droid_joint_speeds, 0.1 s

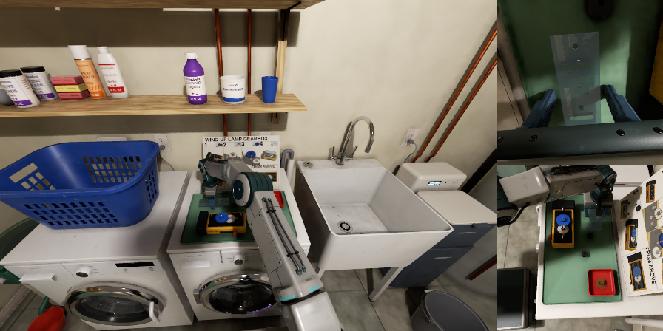R joints -13 67 23 50 -23 66 -56, 702 260 21, 0 0 -100, -100 4 0, 68. Torso joints 536. Base. Camera 12 143 715, 82 -7 -57, -9 -100 0

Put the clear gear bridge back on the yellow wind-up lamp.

[0.01, 0.00, 0.00, 0.01, 0.00, -0.01, 0.00, 0.75, 0.000, 0.000, 0.000, 0.00]
